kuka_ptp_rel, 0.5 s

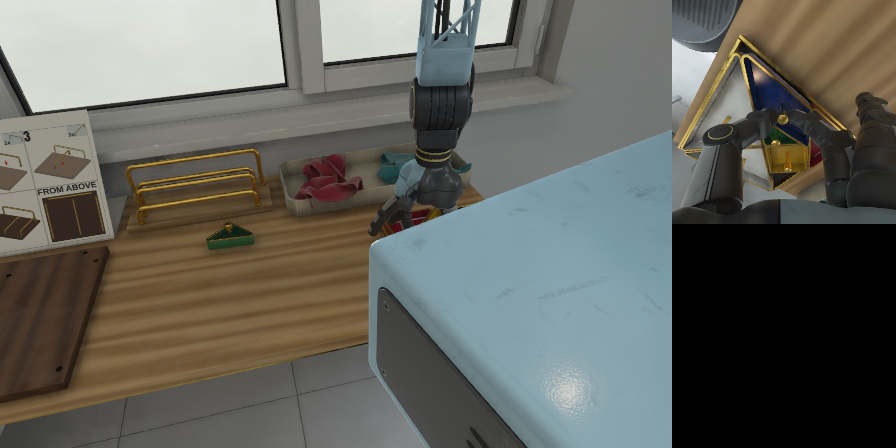R joints 14 61 -1 115 15 4 -53, 573 -136 79, 0 0 -100, 92 39 0, 9, tips 0 -19 175, 30 100 174, 0 14 178, -30 94 177. Torso joints 753. Camera 63 298 611, 72 -35 -60, -46 -89 -4

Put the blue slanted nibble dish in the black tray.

PTP_REL {A1 0.19, A2 1.50, A3 0.23, A4 -0.85, A5 -0.39, A6 -0.65, A7 -0.18}
GRIP(0.0)
